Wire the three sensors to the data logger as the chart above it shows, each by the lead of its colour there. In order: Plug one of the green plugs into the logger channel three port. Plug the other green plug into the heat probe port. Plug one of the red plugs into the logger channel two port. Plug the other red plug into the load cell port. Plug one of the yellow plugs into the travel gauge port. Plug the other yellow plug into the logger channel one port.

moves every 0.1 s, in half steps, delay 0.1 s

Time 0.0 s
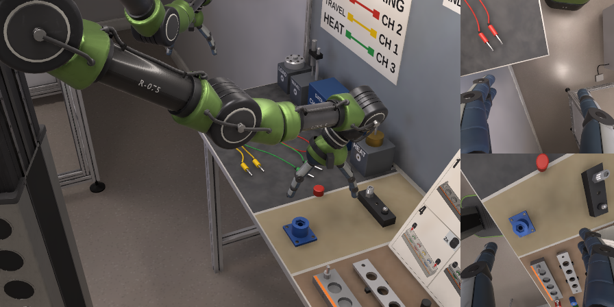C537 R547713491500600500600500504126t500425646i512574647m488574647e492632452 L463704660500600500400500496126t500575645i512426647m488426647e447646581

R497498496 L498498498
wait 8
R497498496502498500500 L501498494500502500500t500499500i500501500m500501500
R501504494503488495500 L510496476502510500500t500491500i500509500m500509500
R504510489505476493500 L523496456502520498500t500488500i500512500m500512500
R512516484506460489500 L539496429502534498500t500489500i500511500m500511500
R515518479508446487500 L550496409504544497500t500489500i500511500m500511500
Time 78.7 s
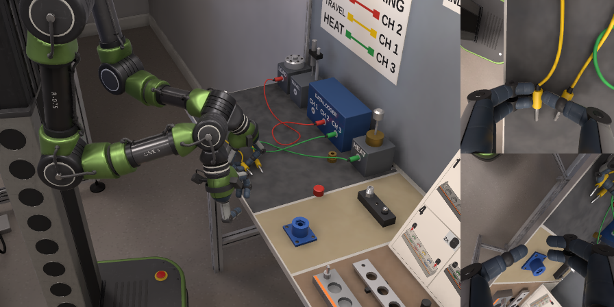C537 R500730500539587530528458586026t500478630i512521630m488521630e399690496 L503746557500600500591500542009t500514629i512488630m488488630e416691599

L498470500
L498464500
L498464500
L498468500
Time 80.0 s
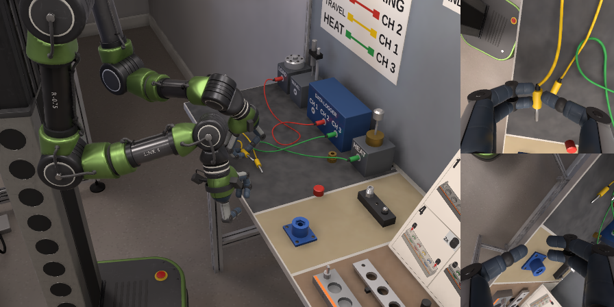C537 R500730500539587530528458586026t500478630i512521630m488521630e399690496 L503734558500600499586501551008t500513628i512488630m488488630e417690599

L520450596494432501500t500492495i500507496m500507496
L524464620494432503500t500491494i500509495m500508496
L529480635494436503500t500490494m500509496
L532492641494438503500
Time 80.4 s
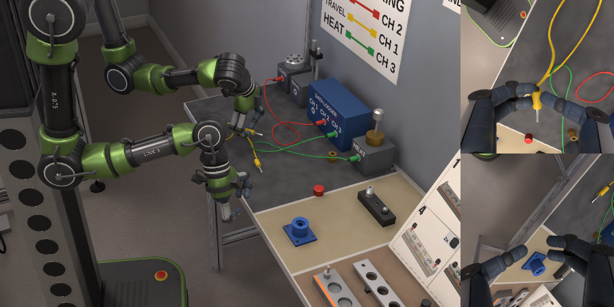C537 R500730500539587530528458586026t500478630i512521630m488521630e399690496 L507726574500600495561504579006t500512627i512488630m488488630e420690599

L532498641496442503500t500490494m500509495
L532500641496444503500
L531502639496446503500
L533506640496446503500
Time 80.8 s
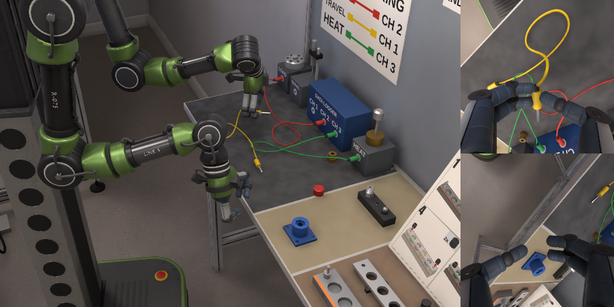C537 R500730500539587530528458586026t500478630i512521630m488521630e399690496 L513725597501600492531507595006t500512627i512488630m488489630e424690602

L535512638496444503500
L539522635496442503500
L545534626494442503500
L551544613495444505500
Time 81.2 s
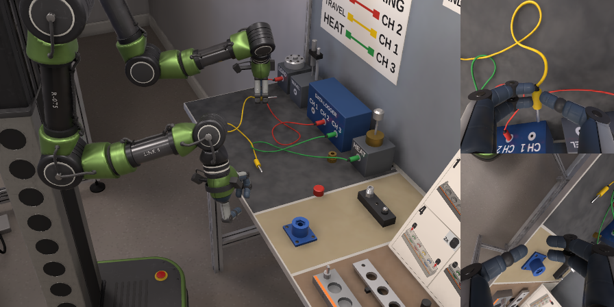C537 R500730500539587530528458586026t500478630i512521630m488521630e399690496 L519728620502599489500511599006t500512627i512488630m488489630e432688606

L558544590497454505500
L560540567498468502500
L556528543500480500500
L545520527
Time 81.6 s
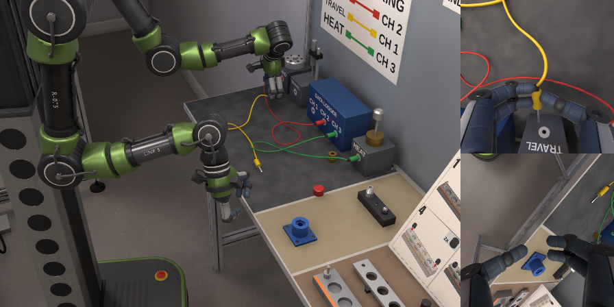C537 R500730500538587530528458586026t500478630i512521630m488521630e399690496 L529736634502599487475513596006t500512627i512488630m488489630e445683612

L527510514
L511504506
Lt500493497i500507497m500507497
L500498500t500494497
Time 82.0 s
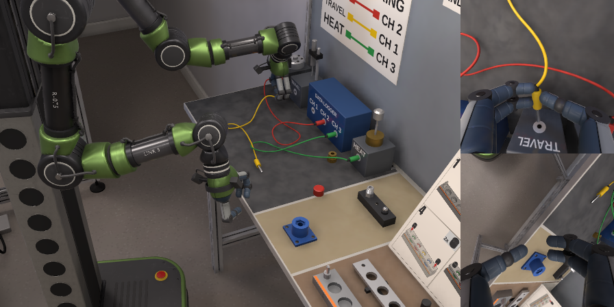C537 R500730500539587530528458586026t500478630i512521630m488521630e399690496 L534738637503599487472513595006t500512627i512488630m488489630e451679614

hold
Lt500493496
hold
hold
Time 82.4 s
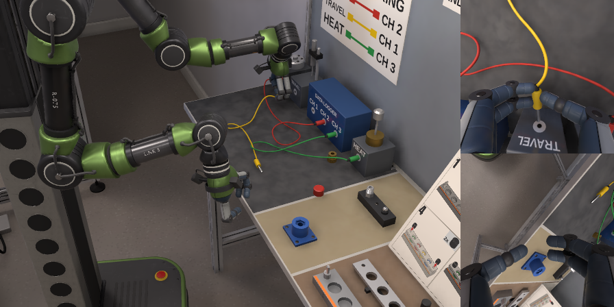C537 R500730500539587530528458586026t500478630i512521630m488521630e399690496 L534738637503599487472513595006t500512628i512488631m488489631e451679614

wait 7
L500498502498502500500
L503498504498504500500
L505498507498506500500
L505500507500506498500
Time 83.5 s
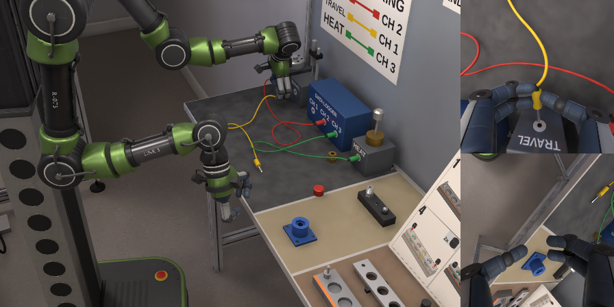C537 R500730500539587530528458586026t500478630i512521630m488521630e399690496 L534738637503599486473514595006t500512628i512488631m488489631e452679614

L505498507500506498500
L505498507500506498500
L505498505
L507498505
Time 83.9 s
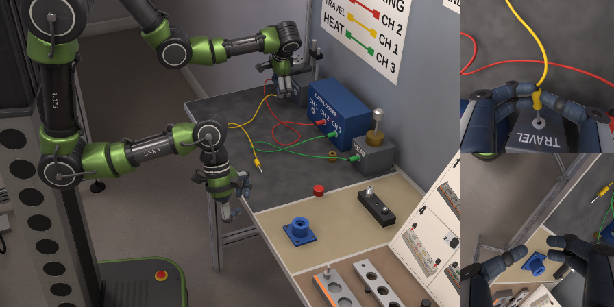C537 R500730500539587530528458586026t500478630i512521630m488521630e399690496 L535738638503599486477514596006t500512628i512488631m488489631e452679614

L509498505
L511498504
L509500505
L507498503
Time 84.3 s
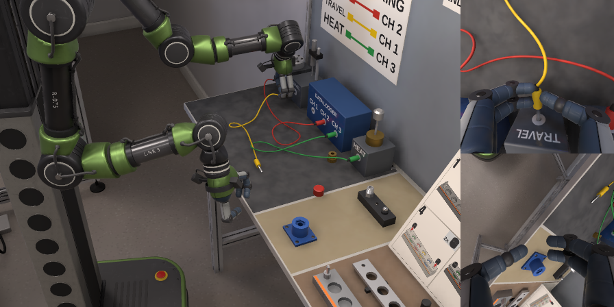C537 R500730500539587530528458586026t500478630i512521630m488521630e399690496 L537738639503599486477514596006t500512628i512488631m488489631e454678615

L504498501
hold
L500498500
hold
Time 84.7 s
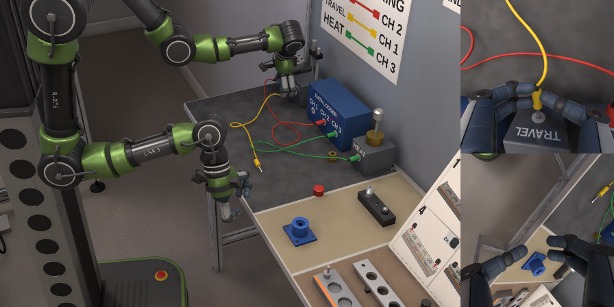C537 R500730500539587530528458586026t500478630i512521630m488521630e399690496 L538738640503599486477514596006t500512628i512488631m488489631e455677615

hold
hold
L507498503t500491495i500509495m500509495
L515496506t500490494
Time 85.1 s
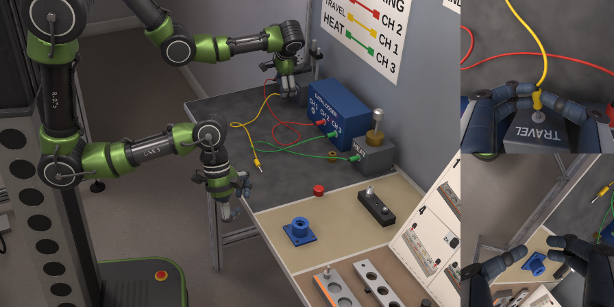C537 R500730500539587530528458586026t500478630i512521630m488521630e399690496 L538738640503599486477514596006t500512628i512488631m488489631e455677615

L524496508500502500500
L528496512t500488493i500511494m500510494
L528498512t500487492i500512493m500512493
L530498511t500486490i500513492m500513492
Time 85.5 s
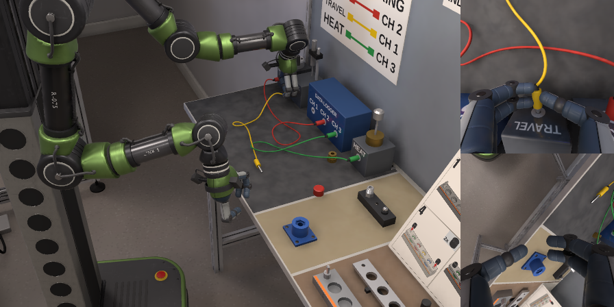C537 R500730500539587530528458586026t500478630i512521630m488521630e399690496 L541738641502599486478514596005t500511627i512488631m488489630e458675616

L526498510
Lt500486491
L506496501
L502496500
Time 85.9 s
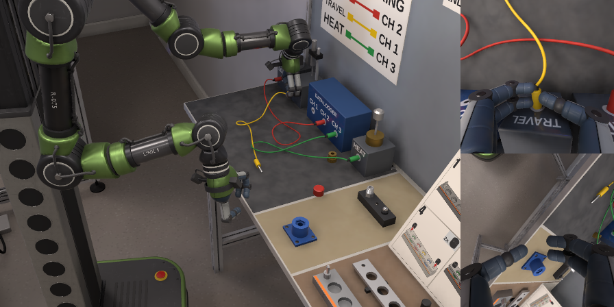C537 R500730500539587530528458586026t500478630i512521630m488521630e399690496 L543738642502599486478514596005t500510626i512488631m488489630e462672617

L498498498
L496498499
L493498497
hold
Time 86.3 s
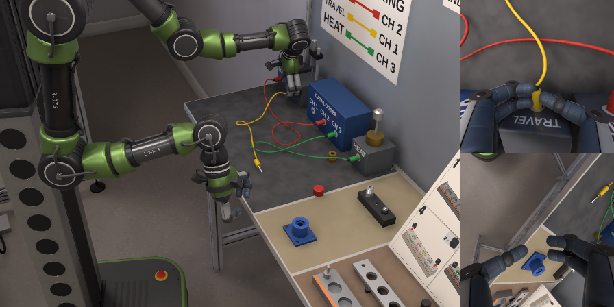C537 R500730500538587530528458586026t500478630i512521630m488521630e399690496 L543738642503599486478514596005t500510626i512488631m488489630e461673617

hold
Lt500490494i500511494m500511494
hold
Lt500488493i500512493m500512493
Lt500490494i500510494m500510494
Lt500498498i500502497m500502497
Lt500508502i500494499m500493499
